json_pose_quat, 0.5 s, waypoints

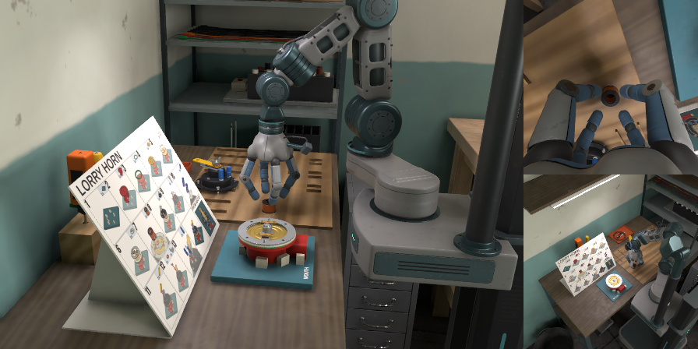R 379 -76 59, 0 0 -100, 93 36 0, 49, tips 0 -34 158, 34 0 157, 0 34 157, -34 0 158. Base. Camera 260 1147 582, 11 -93 -36, -99 -12 2
{"arm": {"position": [0.379, -0.076, 0.059], "rotation": [0.001, 0.567, 0.824, 0.001], "gripper": 0.049, "thumb": [0.000, -0.034, 0.158], "index": [0.034, 0.000, 0.157], "middle": [0.000, 0.034, 0.157], "ring": [-0.034, 0.000, 0.158]}, "base": [0.000, 0.000, 0.000]}

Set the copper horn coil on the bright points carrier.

{"arm": {"position": [0.378, -0.076, 0.038], "rotation": [0.002, 0.568, 0.823, 0.002], "index": [0.033, 0.000, 0.157], "ring": [-0.034, 0.000, 0.157]}, "base": [0.001, 0.000, 0.001]}
